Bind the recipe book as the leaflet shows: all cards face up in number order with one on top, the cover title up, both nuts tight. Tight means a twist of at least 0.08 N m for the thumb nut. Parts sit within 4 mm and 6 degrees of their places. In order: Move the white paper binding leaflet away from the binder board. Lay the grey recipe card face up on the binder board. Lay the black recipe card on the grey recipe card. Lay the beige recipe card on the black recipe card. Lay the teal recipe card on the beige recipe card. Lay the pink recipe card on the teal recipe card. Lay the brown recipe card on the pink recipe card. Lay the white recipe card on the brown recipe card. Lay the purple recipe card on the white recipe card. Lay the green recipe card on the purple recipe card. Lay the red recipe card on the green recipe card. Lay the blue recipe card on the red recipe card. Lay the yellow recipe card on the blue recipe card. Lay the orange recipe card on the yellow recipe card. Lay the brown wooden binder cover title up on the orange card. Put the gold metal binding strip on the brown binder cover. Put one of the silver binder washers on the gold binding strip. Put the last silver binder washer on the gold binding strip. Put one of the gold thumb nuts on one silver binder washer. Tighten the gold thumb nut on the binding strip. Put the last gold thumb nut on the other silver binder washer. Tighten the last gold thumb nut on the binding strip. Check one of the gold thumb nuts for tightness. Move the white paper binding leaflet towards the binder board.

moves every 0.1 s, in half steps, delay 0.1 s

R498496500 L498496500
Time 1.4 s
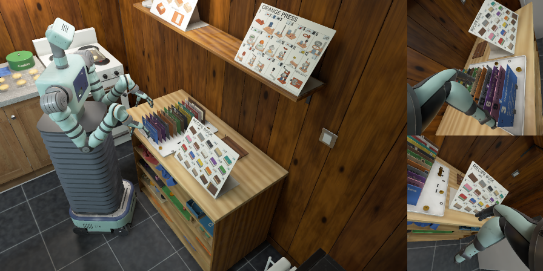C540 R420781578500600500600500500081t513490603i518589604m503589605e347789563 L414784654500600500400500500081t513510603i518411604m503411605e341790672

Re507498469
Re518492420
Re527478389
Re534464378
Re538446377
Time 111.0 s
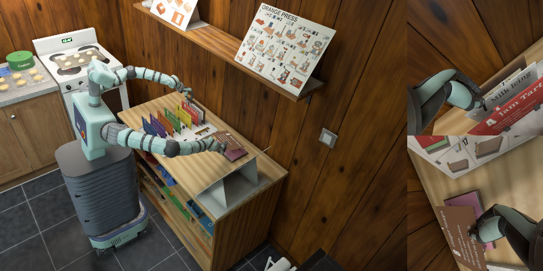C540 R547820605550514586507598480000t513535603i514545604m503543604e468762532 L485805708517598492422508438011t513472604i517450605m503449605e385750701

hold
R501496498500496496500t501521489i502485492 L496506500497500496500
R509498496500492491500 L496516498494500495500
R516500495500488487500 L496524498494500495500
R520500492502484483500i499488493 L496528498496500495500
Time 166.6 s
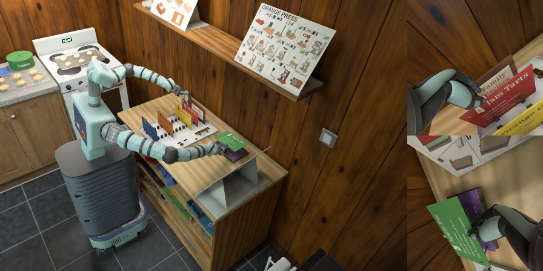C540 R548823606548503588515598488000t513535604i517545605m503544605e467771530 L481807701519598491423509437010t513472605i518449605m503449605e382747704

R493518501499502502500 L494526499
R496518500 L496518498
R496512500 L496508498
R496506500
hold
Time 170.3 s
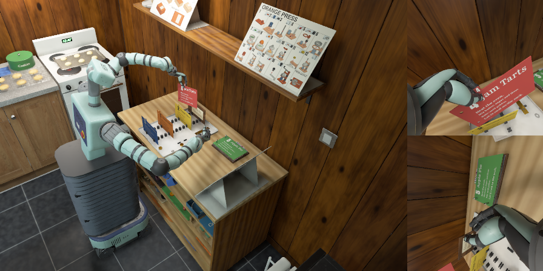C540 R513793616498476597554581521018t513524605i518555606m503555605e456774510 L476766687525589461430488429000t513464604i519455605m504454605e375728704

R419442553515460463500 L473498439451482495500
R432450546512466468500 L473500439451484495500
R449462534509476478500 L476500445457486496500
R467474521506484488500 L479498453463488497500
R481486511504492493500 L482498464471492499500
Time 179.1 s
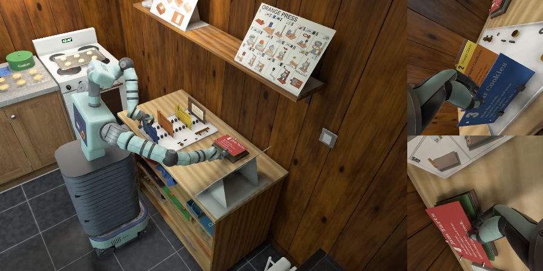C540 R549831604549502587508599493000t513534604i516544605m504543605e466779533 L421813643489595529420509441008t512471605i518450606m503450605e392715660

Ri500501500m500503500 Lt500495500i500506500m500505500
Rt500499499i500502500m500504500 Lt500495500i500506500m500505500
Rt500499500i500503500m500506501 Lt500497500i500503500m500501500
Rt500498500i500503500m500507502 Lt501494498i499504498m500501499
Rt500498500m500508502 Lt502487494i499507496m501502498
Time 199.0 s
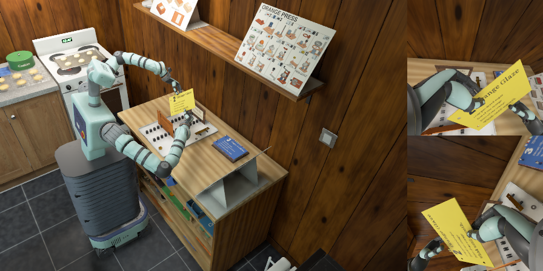C540 R482779638463462585564556553000t512535604i515544605m504544604e458788519 L469765664535558426443451434013t512473604i517446606m503449605e370727707

R519510476496506507500 L485486517506502501500e490490502
R538518465494512512500 L477486518512504504500
R558526453491518522500 L469496516522508505500t501496499i500503499m500501500
R574532448487524529500 L463506510535512507500t500499500i500501500
R585536447484530535500 L461520498546516512500t500497499i500503499
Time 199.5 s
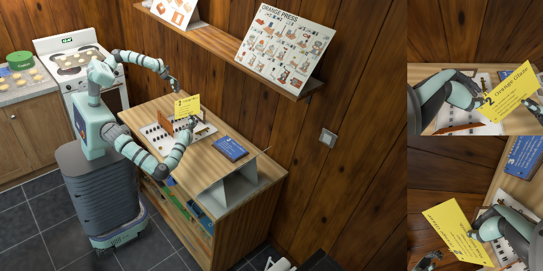C540 R492784630475463589562565545000t512535604i515544605m504544604e455787514 L465763669531565431441456432011t513472604i517449605m504449605e366724708

R594538444484534537500 L459530488554520514500t500501500i500499500
R598538445483534538500 L459536484556520513500
R598536445480534539500 L457538483558520514500t500502501
R598536445480536539500e526420529 L457540483558520514500
R597534442480536539500e526436538 L457542483556520513500
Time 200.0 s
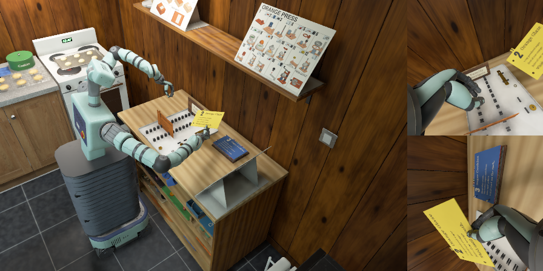C540 R519796616514475596543589517000t512535604i515544605m504544604e459768513 L453773667512594468432484428009t513471604i517449605m504450605e367716702

R594536447481534537500e525462544 L461548484552518513500
R587538457482532536500e528482555 L465554484544516511500
R568546472485526528500t501516494i501488495m500497499e527500557 L474564489532512507500
R548550489487518520500 L483572494521508504500
R524552506491512513500 L487572498510504503500
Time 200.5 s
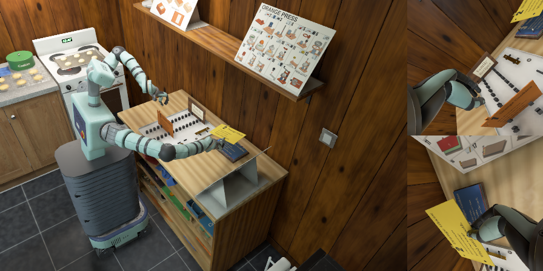C540 R545808603545499589513599494000t513535604i515544605m504544604e465760524 L444788664501599510422507438010t513472605i517449605m504450605e376713691

R507548517 L494564499504500502500
R496536516497502501500 L496544500
R495522511 L496528500
R493508505 L495512497
R494500504
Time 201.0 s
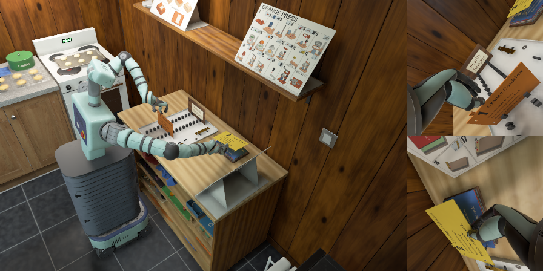C540 R549820605550506586506599489000t512535604i515544605m503545605e468766531 L443804664499599515421509440010t513472605i517449605m504450605e383720689

hold
hold
hold
R496502500503504499500 L499506502
R496508500504506497500 L498516504
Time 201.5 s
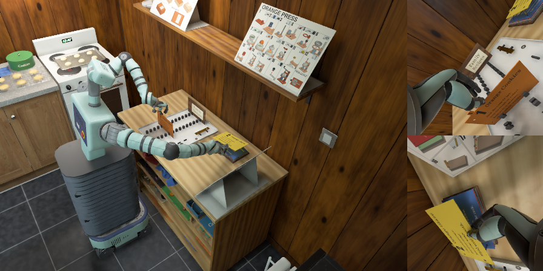C540 R548821605550506586506599489000t512535604i515544605m503545605e468766532 L443805664499599515421509440010t513472605i517449605m504450605e383720689

R495514502505506496500 L498526504
R495518502505506496500 L499532502
R496518500t500515493 L497526501
R496514500 L497516501
R496508500 L496508500
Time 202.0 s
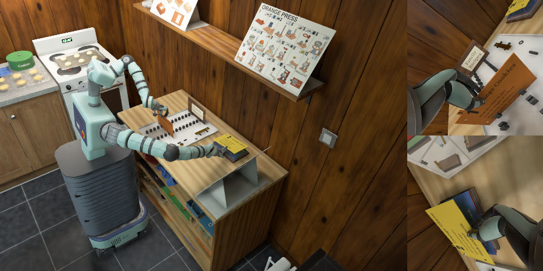C540 R548827605554502584508599492000t512535604i515544605m503545605e468769532 L443812664499599515421509440010t513472605i517449605m504450605e386725689

R496504500
hold
L498496499
R497496501
hold
hold
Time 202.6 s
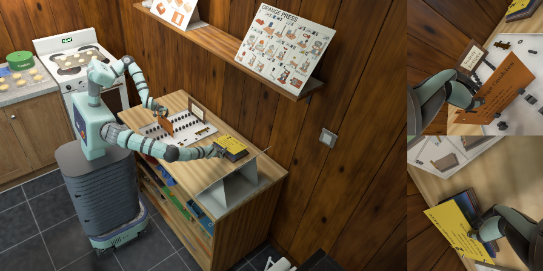C540 R548828605554502584508599492000t512535604i515544605m503545605e468771532 L443813664499599515421509440010t513472605i517449605m504450605e387726689

hold
R496502500502500501500
R496510500t500512496i502490496m500497499 Lt500497500i500501500m500502500
Rt500504499i501497499m500499500 Lt500495500i500504500m500504500
Rt500499500i499500500m500501500 Lt500495500m500504500
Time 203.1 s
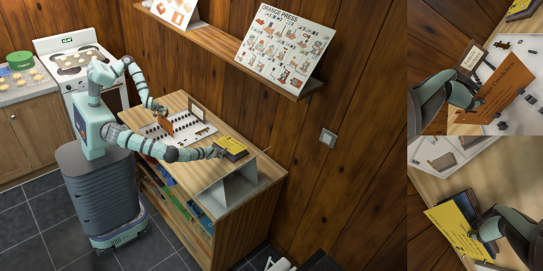C540 R548830605554502584507599493000t511534604i516544605m503544605e467773533 L443813664499599515421509440010t513472605i517449605m504450605e387726689

Ri498502500m500503500 Lt500495500i500504500m500505500
R496498503t500499499i499502500m500504500 Lt500495500i500504500m500505500
Rt500499500i499503500m500505501 Li500504500m500505500
Rt500497499i499504499m500507501 Lt500500499i500504501m500499500
Ri499503500m500508502 Lt500495498i500501499m500502499
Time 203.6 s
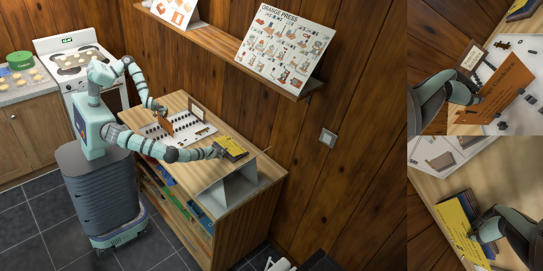C540 R548830605554502584507599493001t512531604i515546605m503544603e467773533 L443813664499599515421509440000t513467605i517454605m504455606e387726689

Rt500499500m500508502 Lt501488496i500505498m500504498
Ri500501500m499509502 Lt502482493i499508496m500506497
R498498499m499509503 L499496502t502482493i499509496m500507497
R490496488 L497490501i499510495
R483494480i500499500 L496480500
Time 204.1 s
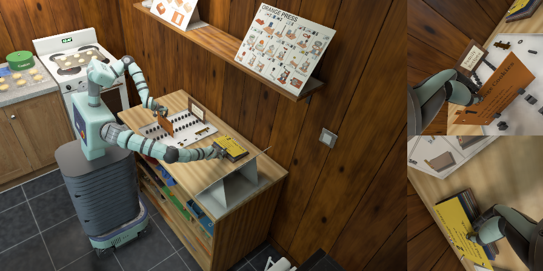C540 R548831605554502584507599493008t512530604i514550605m503550604e467773533 L443813664499599515421509440000t512465604i517455605m503455606e387726689

R483488480501500498500m500499500 L496464500m501507496
R483484485t500497500i500503500m501499499 L496446500i500509496
R483466485t500495500i501505500m501500499 L497422501
R481444484501498498500t501495500i502505500 L497404501
R471424490501494494500t501496500i502503500 L497390501
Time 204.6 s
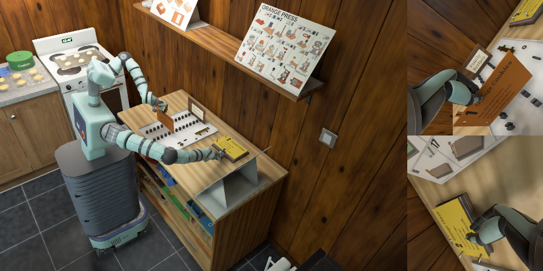C540 R545827600555501584508599493012t512528604i514551605m503553605e466768526 L443801664500599515421509440000t513465604i517455605m504456605e382718690

R461412502504488488500i502501500m500501500 L497384501498500499500
R446414522506476479500 L504392502494498499500
R432420537509466469500 L513406502487496500500
R420430551511460461500i501500500 L523428503479492498500
R413436561512456454500 L534448504468488497500
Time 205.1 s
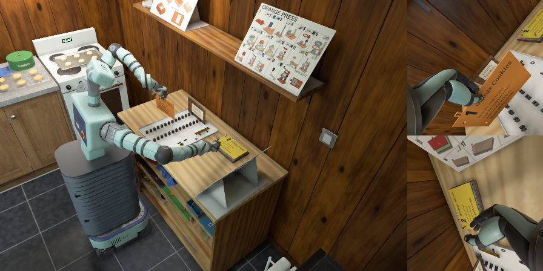C540 R532806602540490591524597500018t513524604i517554605m504555605e461759515 L445773664500600510422506438000t513465604i517455605m504456605e370706690

R409438564515454454500 L543470504460486495500
R407438563515452454500 L546484506455484495500
R408436561515452454500 L549490505452482493500
R411436560515454454500 L549490505452482493500
R421444554515460458500 L549490505452484493500
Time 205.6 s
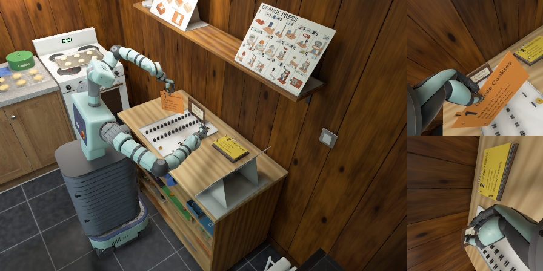C540 R507789619490472596556578528018t513524604i518554605m504555605e456776510 L457765664505596472431483430000t513465604i517455605m504456605e372712695

R432452546514466464500 L548492502452484493500
R450464533509474473500 L542494501456484493500
R467474521506482483500e507518522 L535494502462486494500
R481484511e506508514 L524496501472490497500
Re503506508 L513498500483494498500
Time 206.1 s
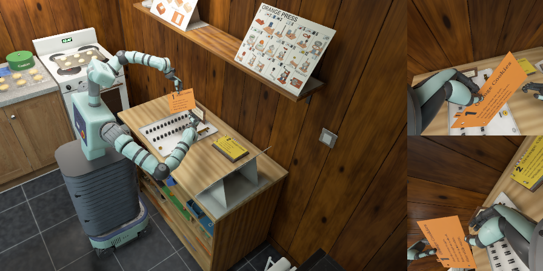C540 R490779629457472586564557551018t513524604i518554605m504555605e456787516 L471762663515576437440456433000t513465605i517455605m504456605e378723698

L504496500492496498500
hold
hold
L496498500
hold
hold
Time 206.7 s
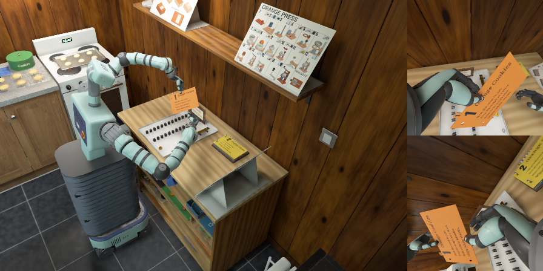C540 R490778630456471585564556552018t513524604i518554605m504555605e456788517 L473762663518571431442451435000t513465605i517455605m504456605e379725698

hold
hold
hold
R497498501
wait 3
R494500515504494505500
R491504531510490507500t500502500i500498500m500498500
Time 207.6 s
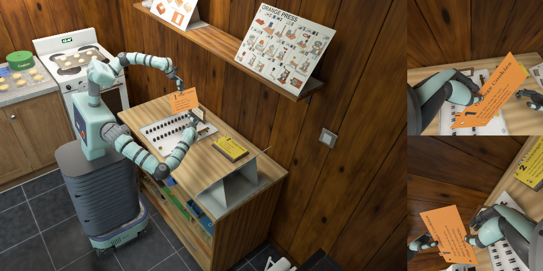C540 R490778630455471585564556553018t513524604i518554605m504555605e456788517 L473762663518571432442452435000t513465605i517455605m504456605e379725698

R490504542511488510500i500499500m500499500
R487500547509488509500t501508498i500496499m500498499
R485494537506494505500t500501500i499500500m500500501
R485490521t500505499i500497499m500498500
R489490508t499498501i500500501m500499501
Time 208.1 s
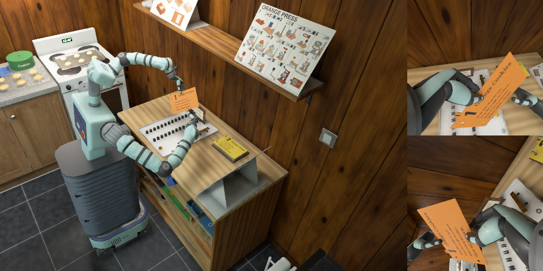C540 R487779640451461578554556563012t513528604i517552605m504553605e458796528 L473762663518571431442451435000t513465605i517455605m504456605e379725698

Rt500502501i500497501m500495500 Lt500483493m500505498
Rt500502501m500495500
Rt500504500i500495500m500494500
Rt500505500i500493500m500494500
Rt500505500m500495500
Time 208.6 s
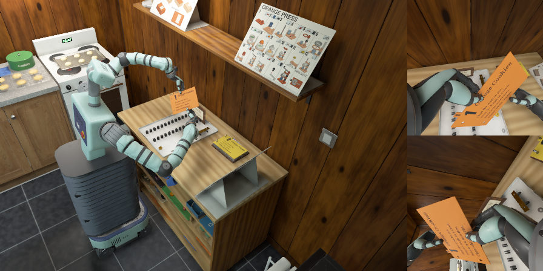C540 R486778641451461578554556563004t513531604i518548606m504547606e458796528 L473762663518571432442452435000t513465604i517455605m504456605e379725698

Rt500504500i500494499m500495499
Rt500503499m500498499 Lt500488495i500507497m500504498
Rt501509496i499493497m500497498 Lt500496498i500503499m500502499
Rt502515493i499490496m500496497 Lt500501500i500499500m500499500
Rt502517493i499490495m500495497 Lt500501500
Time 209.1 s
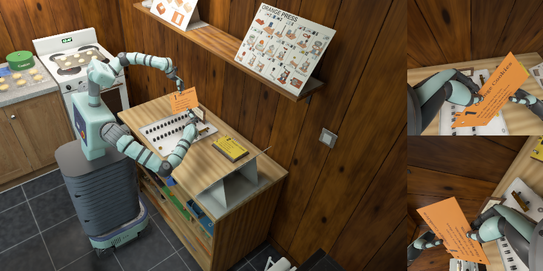C540 R486778641451461578554556563000t513533605i517543606m503544605e458796528 L473762663518571432442452435000t513466605i518455605m503456605e379725698

Ri499489495 Lt500501500i500498500m500498500
Lt500502500i500497500m500497500
Lt500506500i500494500m500494500
Rm501495498 Lt500505500m500495500
Li500497500
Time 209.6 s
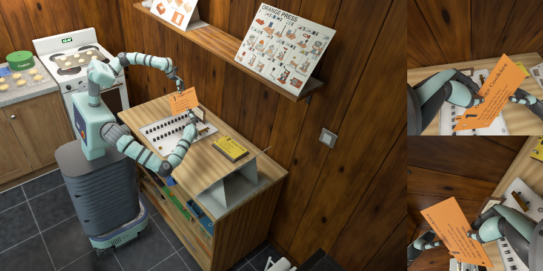C540 R486778641451461578554556563000t513534604i516543605m503544605e458796528 L473762663518571431442451435007t513470605i518450605m504451605e379725698

Li500500501
Li500501500
R500500496 L495492506i500501500
R506504488499502502500 L493486514
R522510475496506507500 L495484527504502497500
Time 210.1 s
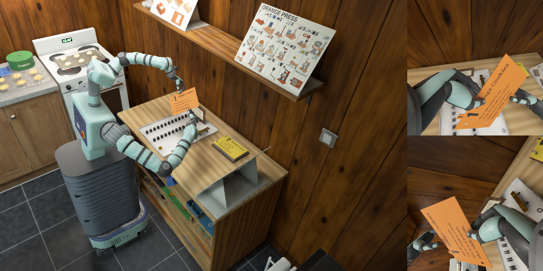C540 R487779640451461578554556562000t513534604i516543605m504543605e458796528 L473762664518571431442451435011t513472605i518449605m503449605e379725698

R536518465492512512500 L501488541511504497500t500503500i500497500m500498500
R553528453490522520500 L510500559518506496500m500497500
R569534443486530527500 L519516573524508492500
R580538440483536534500 L530536583532510490500
R586538441481540537500 L537552591539512489500e525536495
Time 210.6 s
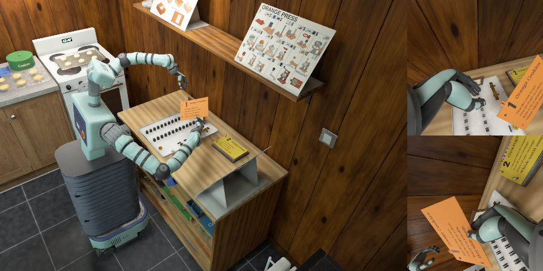C540 R503787628474462589553572546000t513534604i516543605m504543605e456792520 L477763680518580442436465432016t513475605i518446605m503446605e379727700

R588538442479542536500 L540560592542512488500e527540491
R586536441478542538500 L539562590542512488500
R589536440478544538500 L536566584542512488500
R589532440479544536500 L532566575538512488500
R585536444479540536500 L523574557527508491500
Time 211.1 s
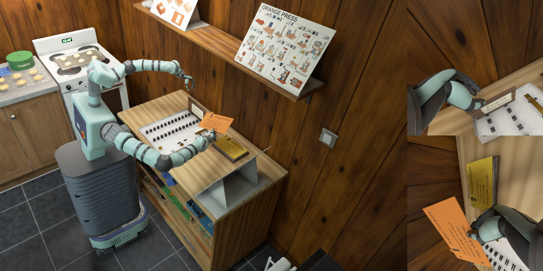C540 R530799612523480595534593512000t513534604i516543605m504543605e460772515 L488781705521594473425497433017t513475605i518446605m503446605e385739698

R578540452480538535500 L514578539519504494500
R561546468484532528500t501516494i501489496e525480551 L505574521512502495500
R541550485488522519500e525500553 L499564506
R521548504492512512500e517516545 L498546499
R504546513495506506500 L496528498
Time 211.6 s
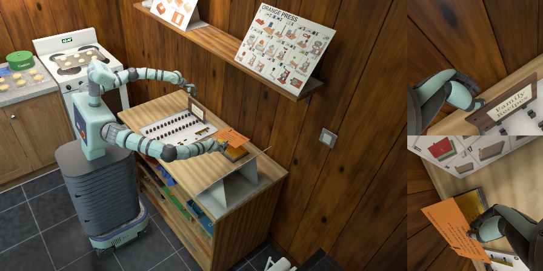C540 R548813602551501586509599493000t513534604i519543606m504544605e466763525 L492801713524596484423508436017t513475605i518446605m503446605e389751698

R496536516i498491496 L494512499
R495520513 L494500499
R494508508
hold
hold
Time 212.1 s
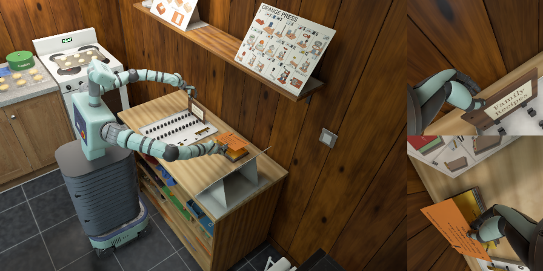C540 R549821605552504585507599491000t513534604i518543606m504544605e467768530 L492804713524596484423508436017t513475605i518446605m503446605e389754697

hold
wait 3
R496494503 L492496498
hold
hold
hold
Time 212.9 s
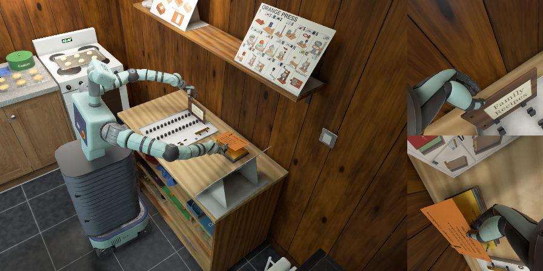C540 R549821605552504585507599491000t513534604i518543606m504544605e468768530 L491804713524596484423508436017t513475605i518446605m503446605e389753698

R495502502501500503500 L495508497
R493510501503500504500 L494518495503502499500
R491516500503498504500 L494528495
R490520502502498505500 L493534496
R492518503 L494528499
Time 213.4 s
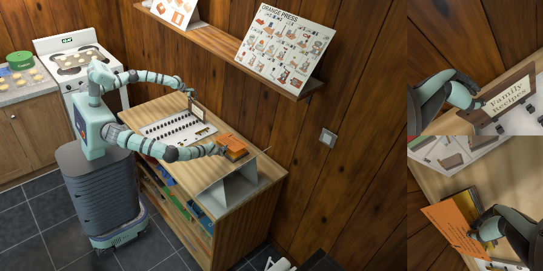C540 R548824605551504586504600492000t513534604i518543606m504544605e467770530 L491809712524596485423509437017t513475605i518446605m503446605e389755698

R496516500 L494520499
R497510501
R496506500
R496502500500500500500
hold
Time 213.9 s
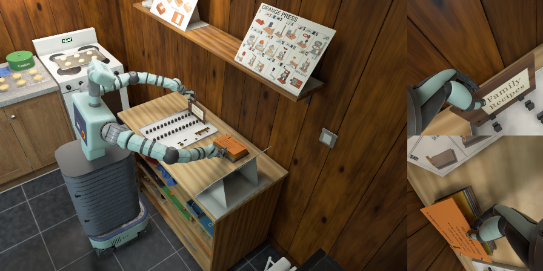C540 R547829605551505586503600493000t513534604i518543606m504544605e467774531 L491813712524596485423509437017t513475605i518446605m503446605e389758698

hold
L496498500
hold
hold
hold
R497498501500500496500t502524488i498486493m500492495
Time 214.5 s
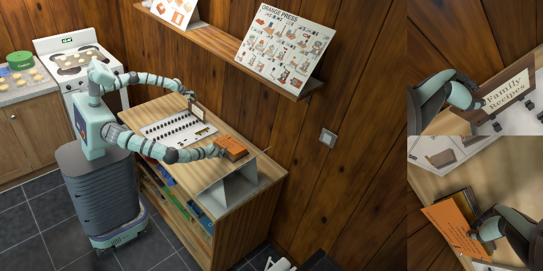C540 R547829606551505586503600493000t513534604i518543606m504544605e467774532 L491813712524596485423509437017t513475605i518446605m503446605e389758698

R497502501499498493500t502522489i498486494m500492496 Lt500496500i500502500m500503500
R496502500t501508497i499496498m500497499 Lt500494500i500504500m500505500
Rt500499500i499501500m501501500 Lt500494500i500504500m500505500
Rt500499500i499502500m501502500 Lt500494500i500505500m500506500
Rt500498500i500502500m500503500 Lt500495500i500505500m500506500
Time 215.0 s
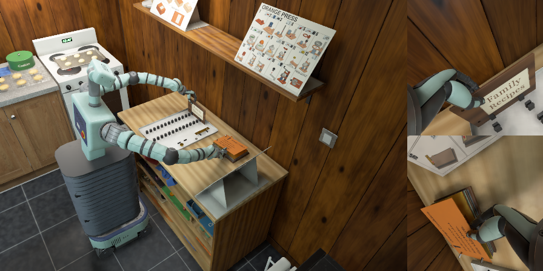C540 R547830606550504586506600492000t513533604i519544606m503544605e467775532 L491813712524596485423509437009t513471605i518449605m503450606e389758698

Rt500498500i500502500m500503500 Lt500495500i500505500m500506500
Rt500496500i500506500m500505500 Li500505500m500501500
Ri499506499 Lt500500499i500506500
Rt500498500i499503500 Lt501486495i499508497m500506497
Lt503475489i499515493m501511495
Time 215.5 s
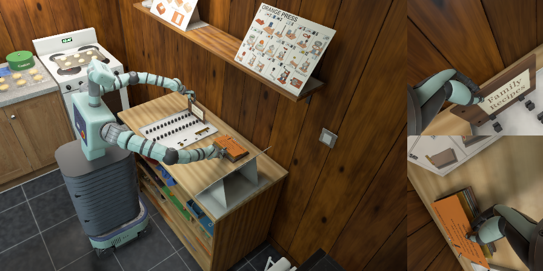C540 R547830605550504586506600492008t513529605i518550606m503549605e467775531 L491813712524596485423509437001t513467605i518454606m503453606e389758698

R496496500i500499500 Lt504467482i498520488m501514493
R489496490 L496492498t504471483
R486496479 L496482498i495517490e504490493
R484490478 L495462497
R484482483t500498500i500503500m500503500 L492442498i498518490
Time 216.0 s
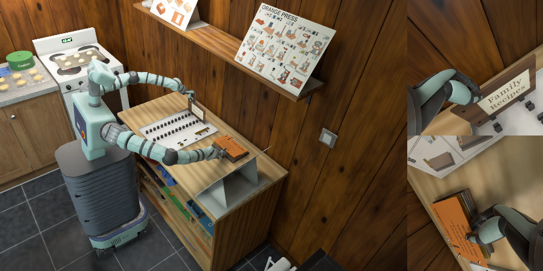C540 R546830603551504586506600492009t513528605i518550605m503550605e466775529 L491812712524596485423509437000t513463604i518457605m502456605e389757697

R484466483t500496500i500504500m500504500 L492420498
R481446484501498498500i500504500m500504500 L493402501
R473426491502494492500 L495390497
R462414501505488487500 L495384497497500501500
R446414517506478479500 L489390490494498499500i499521488
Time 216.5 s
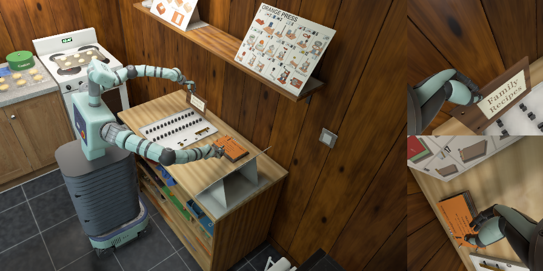C540 R542819599549502587509599493017t513525605i518554605m503554605e464765521 L491790712524596485423509437000t513464604i517455605m502456605e387746698

R433420535509468469500 L482406477487496498500e492458494
R421430549514462460500 L474432462477492497500e482458504
R412438558516456456500 L466456447468488497500
R410440562515454454500 L458478433459486497500
R411438560517454453500 L452494424453484496500t501470483i499524487m502511494
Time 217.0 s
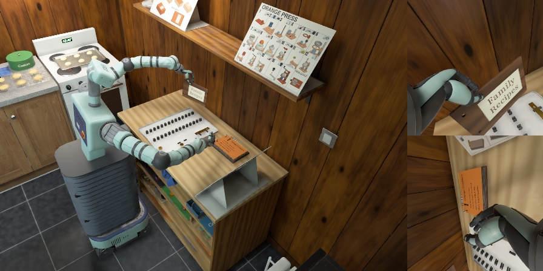C540 R522799609519483597537592509018t513524605i518554605m503555605e458765511 L487768703527592471427500432000t515464604i517453606m502456605e382734699

R409440559517456453500 L450500418449484494500
R410440557517456453500 L451502416448484496500
R422444552516460459500 L451502416450484497500e465488520
R434454545514466464500 L452502419451484495500t500469483e469486516
R450466533511476474500 L457502426454486497500
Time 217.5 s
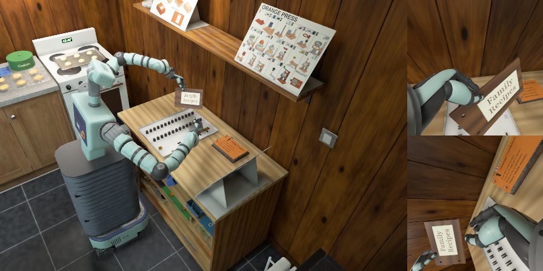C540 R497783624470471591562567541018t513524605i518554605m503555605e455783512 L475767680538569439438471428000t515465604i517453606m502456605e370728708

R467476521506484483500 L460502437461488498500
R481488511 L470502453471492499500t499469482
L480498469481496497500
L489498486
L495498497497500501500
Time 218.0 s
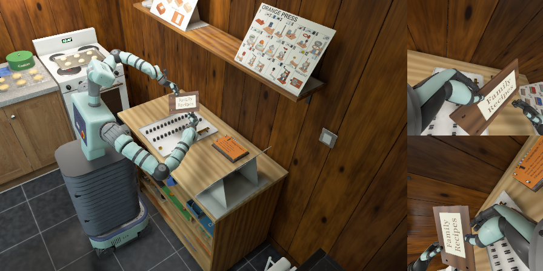C540 R489779629455472585564556552018t513524605i518554605m503555605e456788516 L467767664547547425444451434000t515465605i517453606m502457605e364726710

hold
L496498498
Lt498469482
hold
hold
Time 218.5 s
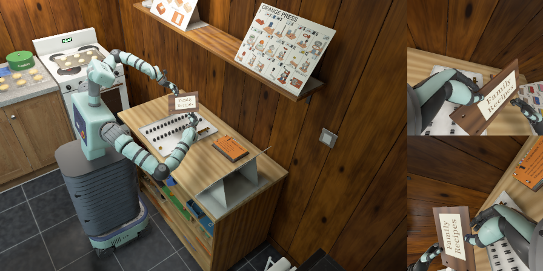C540 R490779629455472585564556552018t513524605i518554605m503555605e456788516 L466768664547546425444450434000t515465605i517453606m502457605e364726710

hold
hold
L499498502
Lt497469482
hold
hold
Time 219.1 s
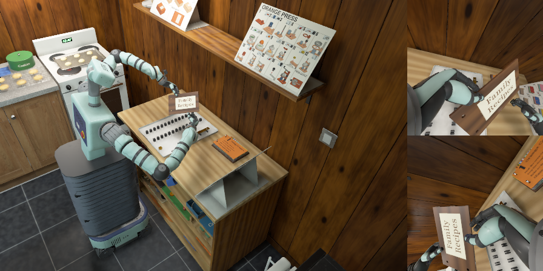C540 R490779629455472585564556552018t513524605i518554605m503555605e456788516 L467768664547546425444450434000t514465605i517453606m502457605e365726710

R493502505502498510500
R488510514503494520500
R482518522502492530500 L497496501
R476522528502492539500t500501500 Lt496469482m503511494
R476514530501492534500i500499500m500499500
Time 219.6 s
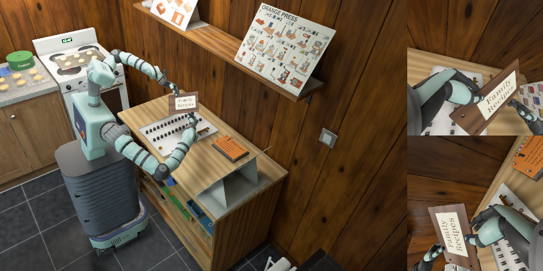C540 R488781632457464583553564556018t513524605i518554605m503555605e456791519 L467768664547546425444450434000t514465605i517453606m502457605e365726710

R479502528501494521500
R485494521502498510500
R490490515t500503500i500497500m500497500
R494492508t500505500i500495500m500495500
Ri500495500m500495500
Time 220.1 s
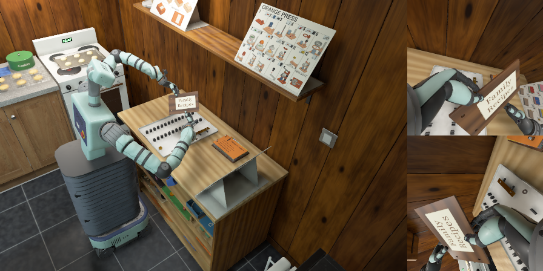C540 R484783638461455580538572558015t513526605i518553605m503553605e458793523 L467768664547546425444450434000t513465605i517453606m501457605e365726710

Rt500505500i500495500m500495500
Rt500505500i500495500m500495500 Lt496468481m503512493
Rt500505500i500495500m500495500
Ri500494500m500499500
Rt501512496i499493497m500496498 Li499523488m500510495
